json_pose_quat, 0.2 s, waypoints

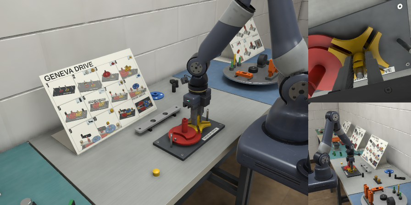R 347 120 902, 0 0 -100, -2 -100 0, 21. Base. Camera -114 807 1406, 63 -63 -46, -72 -69 -4
{"arm": {"position": [0.347, 0.120, 0.902], "rotation": [0.002, 1.000, -0.010, -0.001], "gripper": 0.021}, "base": [0.000, 0.000, 0.000]}

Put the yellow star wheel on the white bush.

{"arm": {"position": [0.347, 0.120, 0.903], "rotation": [0.003, 1.000, -0.006, 0.001], "gripper": 0.034}}
